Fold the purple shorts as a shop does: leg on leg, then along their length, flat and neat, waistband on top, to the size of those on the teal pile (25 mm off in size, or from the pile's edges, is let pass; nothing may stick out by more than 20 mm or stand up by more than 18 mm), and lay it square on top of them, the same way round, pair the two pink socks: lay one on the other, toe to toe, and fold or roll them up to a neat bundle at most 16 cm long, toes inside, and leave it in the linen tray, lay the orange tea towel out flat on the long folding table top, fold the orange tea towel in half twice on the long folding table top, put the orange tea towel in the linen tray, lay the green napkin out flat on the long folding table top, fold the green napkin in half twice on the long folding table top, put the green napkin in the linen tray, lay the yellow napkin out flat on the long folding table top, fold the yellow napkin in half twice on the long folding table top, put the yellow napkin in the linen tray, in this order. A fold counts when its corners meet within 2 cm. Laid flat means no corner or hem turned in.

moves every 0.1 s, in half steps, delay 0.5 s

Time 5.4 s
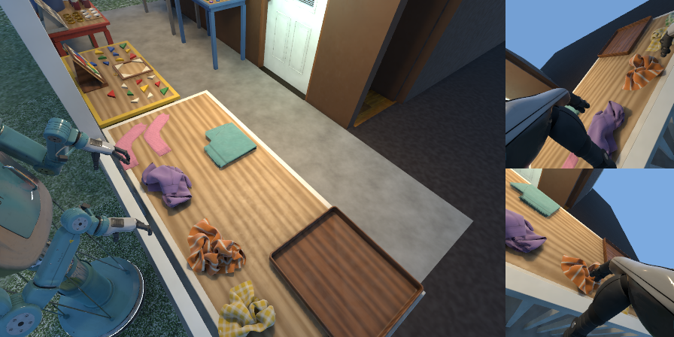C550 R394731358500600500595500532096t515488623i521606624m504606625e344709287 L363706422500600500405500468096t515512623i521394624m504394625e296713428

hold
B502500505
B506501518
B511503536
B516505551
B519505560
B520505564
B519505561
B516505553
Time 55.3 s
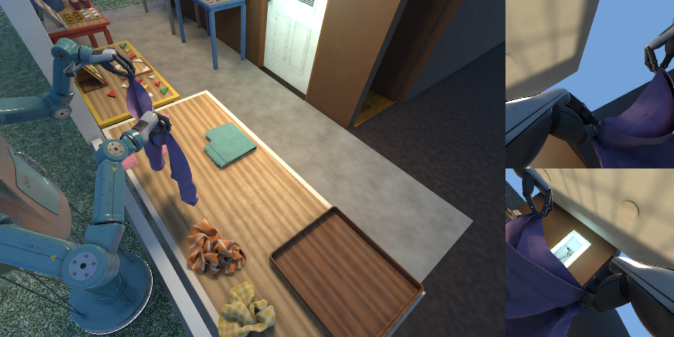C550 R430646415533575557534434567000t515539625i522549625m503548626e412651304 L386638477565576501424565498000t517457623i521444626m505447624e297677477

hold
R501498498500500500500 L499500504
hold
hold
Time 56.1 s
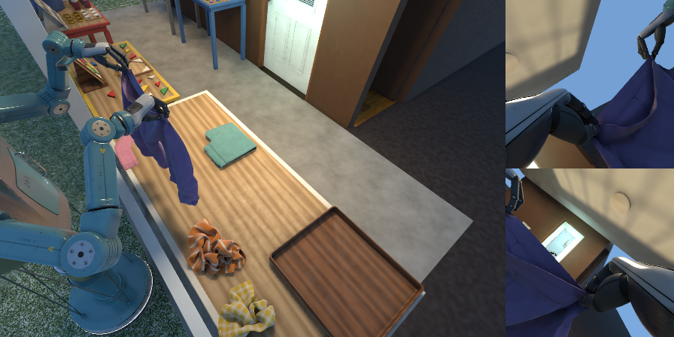C550 R431634414535576554541436564000t515539625i522549625m503548626e413646307 L382634480564576503424565496000t517457623i521444626m505447625e296675479

hold
B500498496
B500495490
B499492483
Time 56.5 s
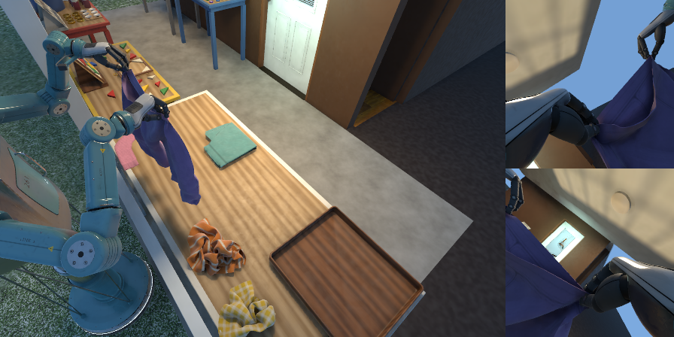C550 R431634414535576554541436564000t515539625i522549625m503548626e413646307 L382634480565576503424565496000t517457623i521444626m505447625e296675479

B498489476
B498486469
B498483462
B497480456
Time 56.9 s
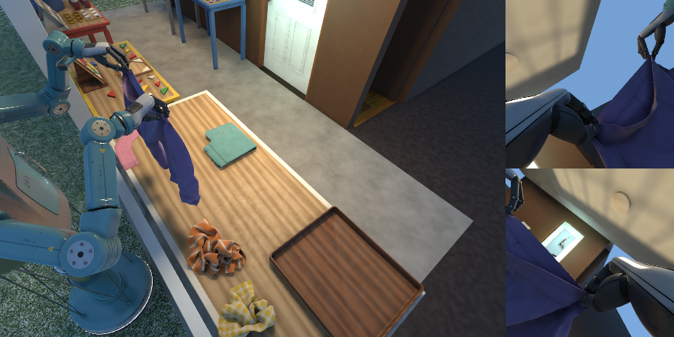C550 R432634413536576553542436564000t515539625i522549625m503548626e413646305 L383634479565576502424565497000t517457623i521444626m505447625e298675478

B497477450
B496474444
B496472439
L498498499 B495470434
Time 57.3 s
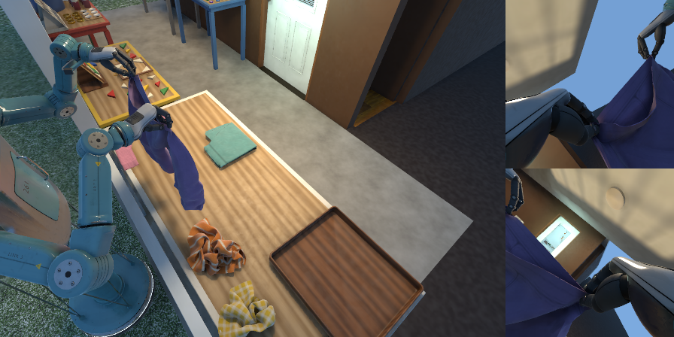C550 R438634397540576551547435560000t515539625i522549625m503548626e410646290 L394634467565576497424565503000t517457623i521444626m505447625e311675472

B495468430
B495466427
B494465423
B493464420
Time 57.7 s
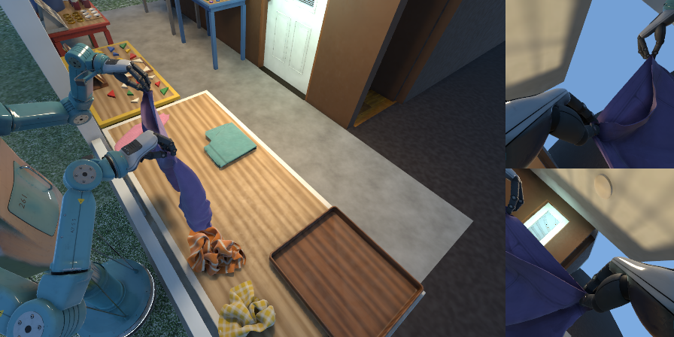C550 R446634365548576543556436552000t515539625i522549625m503548626e401646262 L414634441563576487425565515000t517457623i521444626m505447625e333675458

B493463419
B494463418
B494462416
B493462416
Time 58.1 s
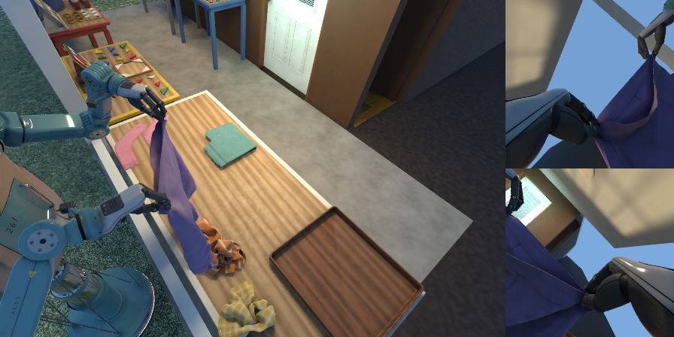C550 R449634320556576532566436539000t515539625i522549625m503548626e382646228 L434634401559576474430564531000t517457623i521444626m505447625e360675435

B493462417
B494463418
B494463419
B494464421
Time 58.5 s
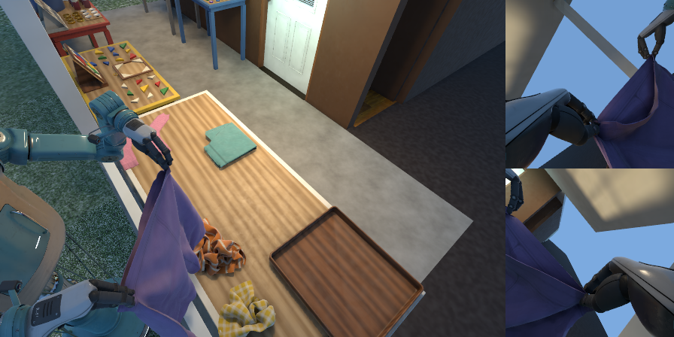C550 R440634268562576517573435521000t514539625i522549625m503548626e352646196 L446634350550576460440564547000t517457623i521444626m505447625e382675402

B494466424
B494467428
B495469432
B496471436
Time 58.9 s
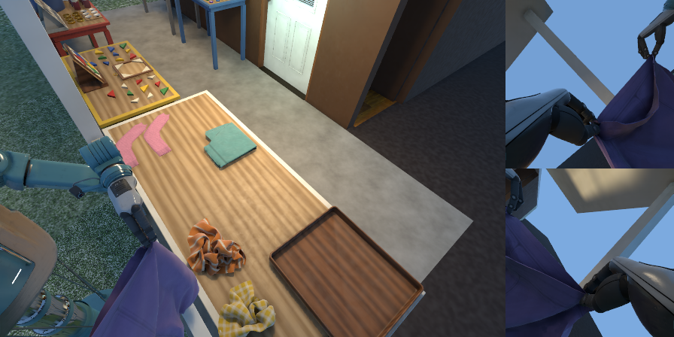C550 R418634220565576501576435502000t514539625i522549625m503548626e315646172 L444634298539576449454564561000t517457623i521444626m505447624e396675364

B496473441
B496476447
B497479453
B498481458
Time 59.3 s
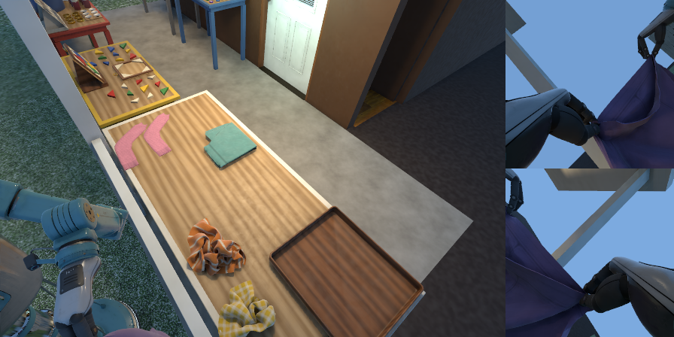C550 R388634183563576487575435485000t514539625i522549625m503548626e278646160 L431634253526577441469564570000t517457623i521444626m505447624e399675329

B498484465
B498487472
B499490479
B500493485
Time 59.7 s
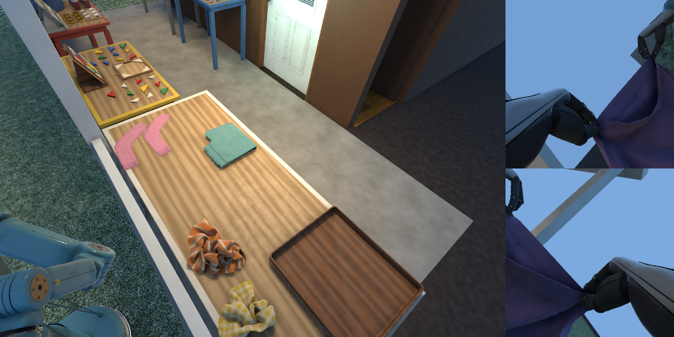C550 R361634159560576476571435472000t514539625i522549625m503548626e250646156 L415634221516577438481564574000t518457623i521444626m505448624e397675303

B500497492
B501499498
B506500500
B512499500
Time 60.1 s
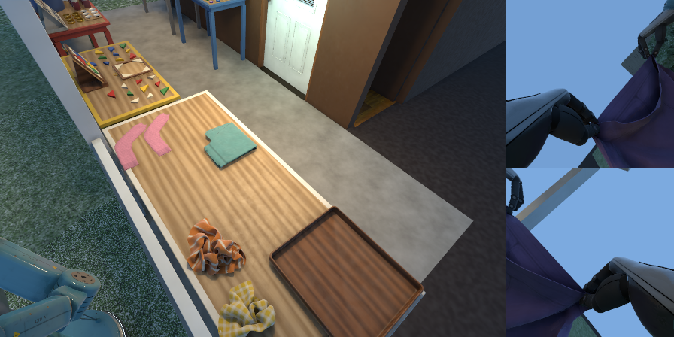C550 R343634148557576470568435465000t514539625i522549625m503548626e234646156 L403634204509577436489564576000t518457623i521444626m505448624e394675289

B519499499
B525498499
B530498499
B536497499
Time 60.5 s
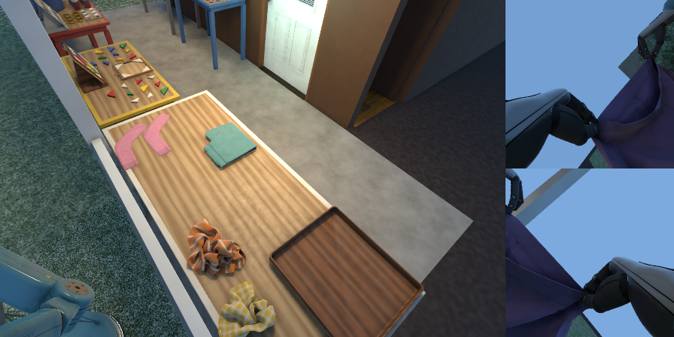C550 R340634146557576469567435464000t514539625i522549625m503548626e232646155 L401634201508576436490565576000t518457623i521444626m505448624e394675286

B541497498
B546497497
B550497497
B555496498
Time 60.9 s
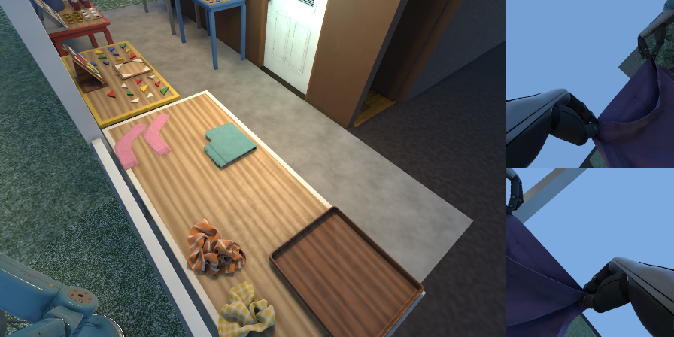C550 R345634139556576469567435464000t514539625i522549625m503548626e238646147 L406634193508576436491565576000t518457623i521444626m505448624e400675278

B559496498
B562496497
B565496497
B567496497
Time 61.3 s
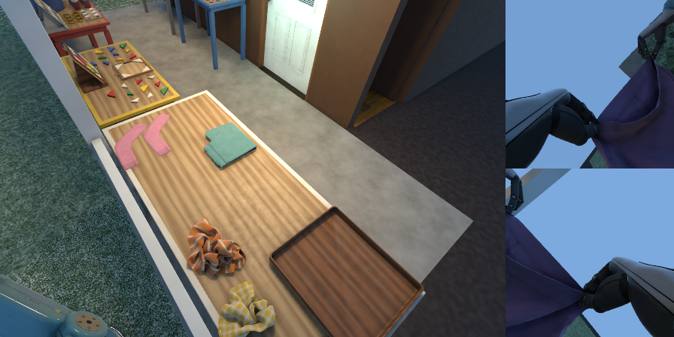C550 R355634123556576468567435463000t514539625i522549625m503548626e249646132 L417634178507576436491565576000t518457623i521444626m505448624e412675261

B569495497
B571495497
B573495497
B573495497
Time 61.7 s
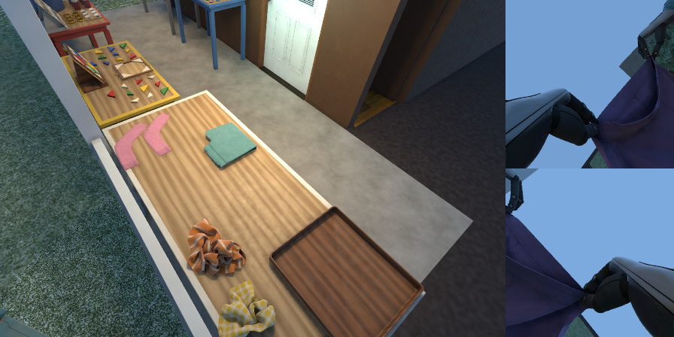C550 R370634102556576468567435463000t514539625i522549625m503548626e264646110 L432634156507576436492565576000t518457623i521444626m505448624e428675239

B573495497
B573495497
B572495497
B570496497
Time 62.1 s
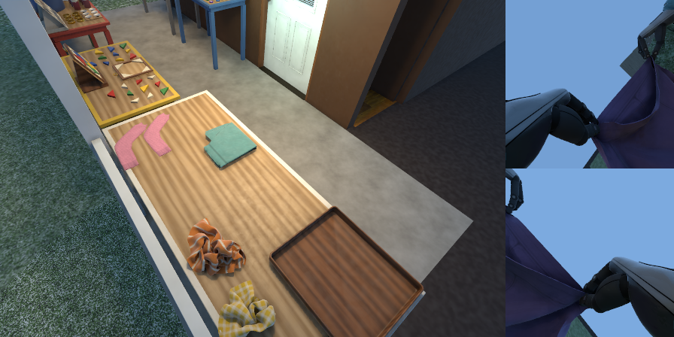C550 R387634077556576467566435462000t514539625i522549625m503548626e282646086 L450634130506576436492565576000t518457623i521444626m505448624e447675212

B568496497
B565496497
B562495497
B559496497
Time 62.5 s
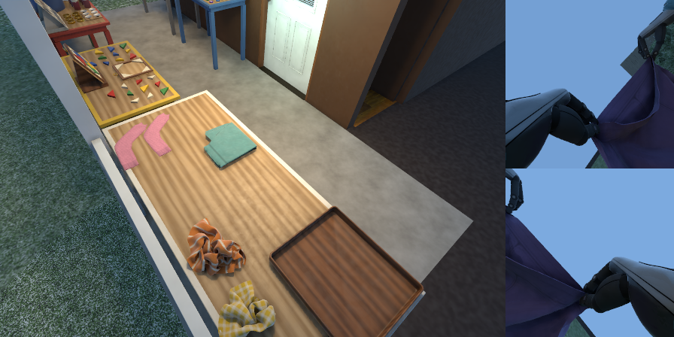C550 R405634050555576467566435462000t514539625i522549625m503548626e299646060 L468634103506576436493565576000t518457623i521444626m505448624e466675185

B556496497
B552497498
B547497498
B541497498
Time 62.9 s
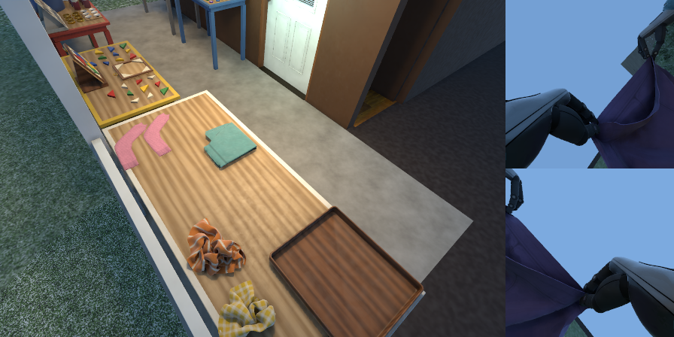C550 R421634025555576466566436461000t514539625i522549625m503548626e315646037 L485634077505576436494564576000t518457623i521444626m505448624e482675161

B536497498
B531498499
B526499499
B520499499
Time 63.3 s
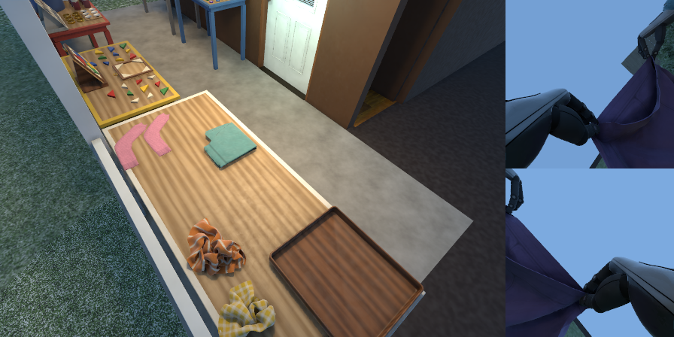C550 R433634005555576466565436460000t514539625i522549625m503548626e327646019 L498634057504576436494564576000t518457623i521444626m505448624e496675141

B513499499
B507499500
hold
B503500503
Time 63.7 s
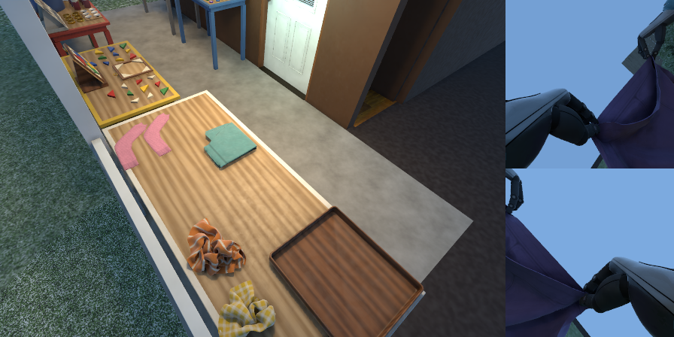C550 R441634000555576466565435460000t514539625i522549625m503548626e335646007 L506634043504576436495564576000t518457623i521443626m505448624e503675129

B507501505
B512500508
B516500511
B520500515
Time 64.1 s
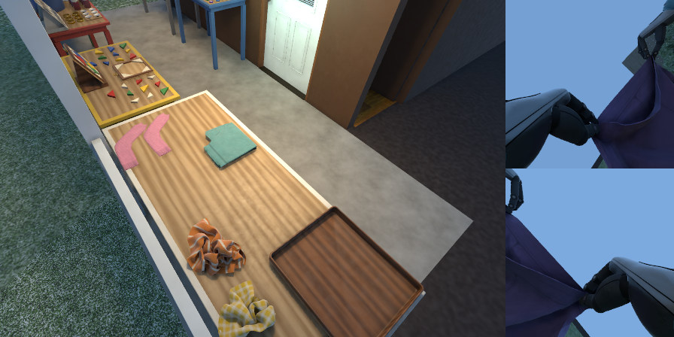C550 R444634000555576466565435460000t514539625i522549625m503548626e336646004 L508634039504576436495564576000t518457623i521443626m505448624e506675125

B523501517
B527501520
B531501522
B535501525
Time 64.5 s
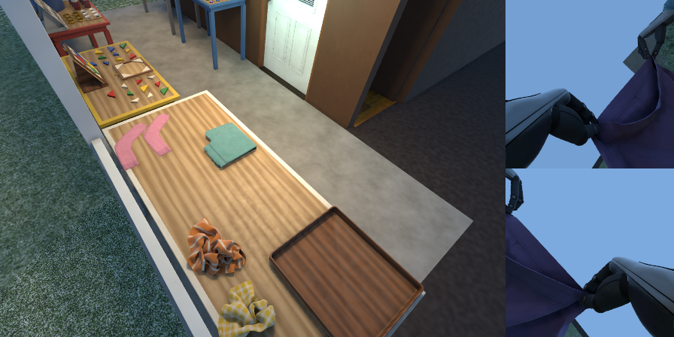C550 R448634000555576466566435461000t514539625i522549625m503548626e342646000 L512634039505576436493565576000t518457623i521443626m505448624e508675125

B538501528
B541501531
B544502533
B548502535
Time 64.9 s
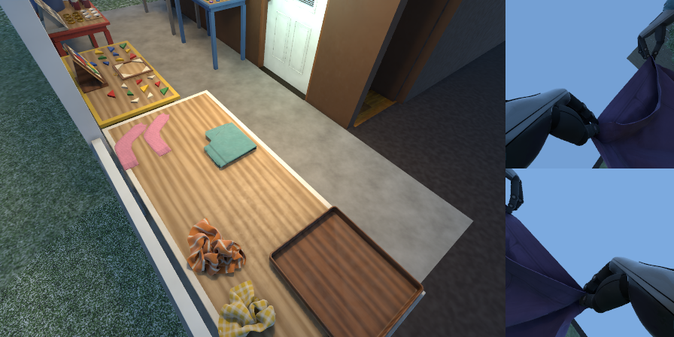C550 R462634000557576470568435465000t514539625i522549625m503548626e357646000 L523634038509576436489565576000t518457623i521444626m505448624e515675123

B551502537
B554502539
B556502542
B559503544
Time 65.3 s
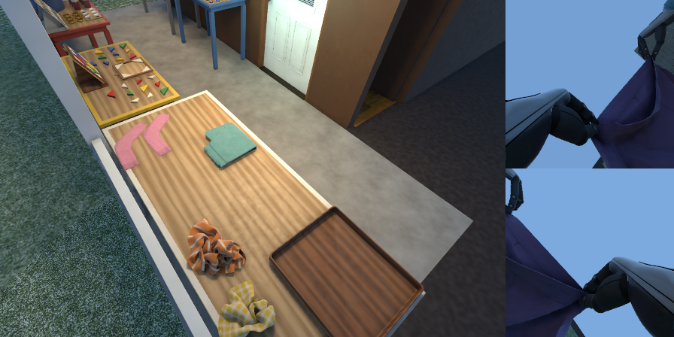C550 R485634000559576475571435471000t514539625i522549625m503548626e381646000 L541634036515576437483565574000t518457623i521444626m505448624e526675121

B561503545
B564503547
B566503548
B568504550
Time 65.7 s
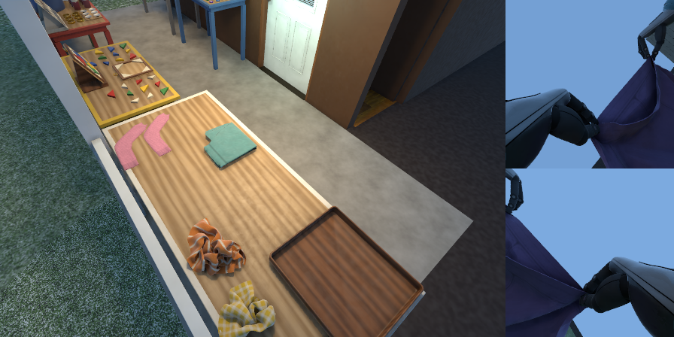C550 R517634000562576482574435479000t514539625i522549625m503548626e414646000 L565634037522576439474565572000t518457623i521444626m505448624e541675119

B569504551
B571504552
B572504553
B573504554
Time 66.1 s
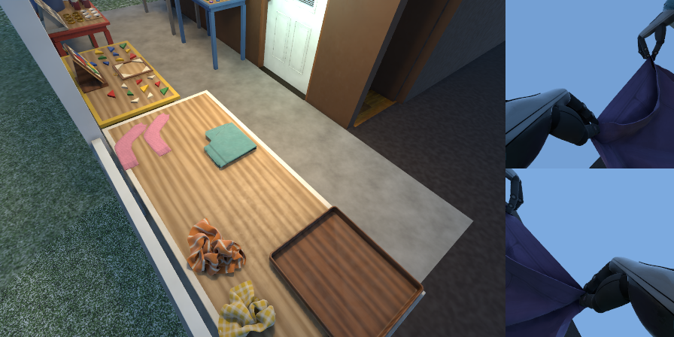C550 R555634000564576491576435490000t514539625i522549625m503548626e457646000 L594634042530576443464565567000t518457623i521444626m505448624e558675120

B574504555
B575504555
B575504555
B575505556
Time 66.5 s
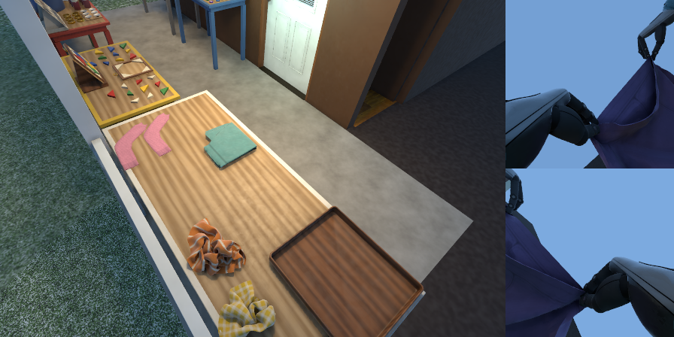C550 R598634000565576501576435502000t514539625i522549625m503548626e506646000 L624634052539576448454565561000t517457623i521444626m505448624e578675124

B576505556
B576504555
B575504555
B574504555
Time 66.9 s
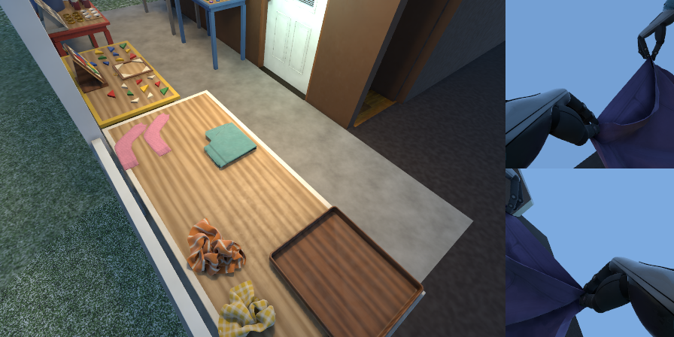C550 R642634000563576512575435515000t514539625i522549625m503548626e559646000 L655634068547576455445565553000t517457623i521444626m505448624e597675131

B573504554
B572504553
B571504552
B570504552
